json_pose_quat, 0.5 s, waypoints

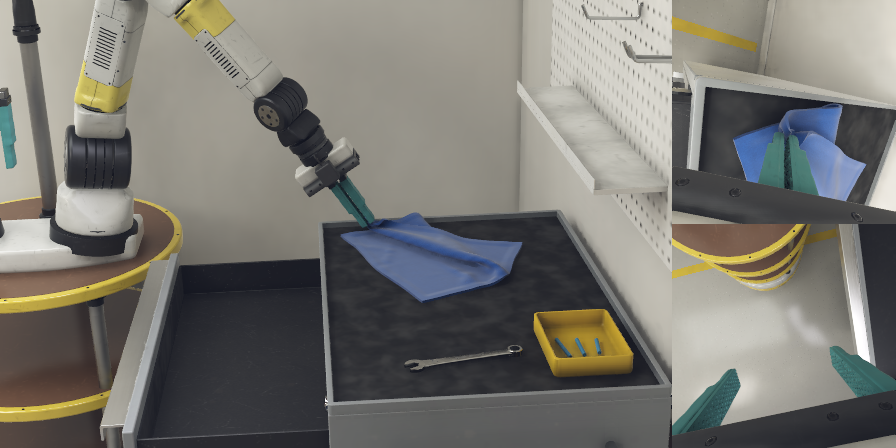R 511 51 1230, 0 0 -100, 0 100 0, 110. L 220 656 996, 2 54 -84, 3 84 54, 4. Camera 2135 569 1726, -93 2 -36, 3 100 -4
{"right": {"position": [0.511, 0.051, 1.230], "rotation": [0.001, 0.000, -1.000, 0.001], "gripper": 0.110}, "left": {"position": [0.220, 0.656, 0.996], "rotation": [0.004, 0.019, 0.959, 0.283], "gripper": 0.004}}

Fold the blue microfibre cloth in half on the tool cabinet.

{"left": {"position": [0.221, 0.655, 0.994], "rotation": [0.005, 0.020, 0.959, 0.283], "gripper": 0.026}}
